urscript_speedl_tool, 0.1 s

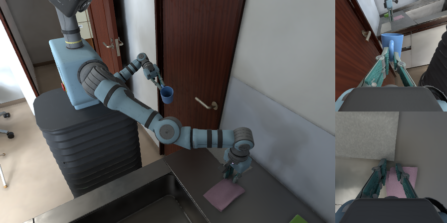R 256 724 504, 6 99 9, 57 4 -82, 24. L -32 638 1030, 50 34 -79, -86 26 -43, 10. Camera 745, 0 62 78, 100 0 0

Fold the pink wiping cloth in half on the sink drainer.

speedl(in_tool([-0.004, -0.013, 0.001, 0.06, 0.00, 0.01]), a=5) # right
rq_move(226) # right
speedl(in_tool([0.000, 0.000, 0.000, 0.00, 0.00, 0.00]), a=5) # left
rq_move(255) # left
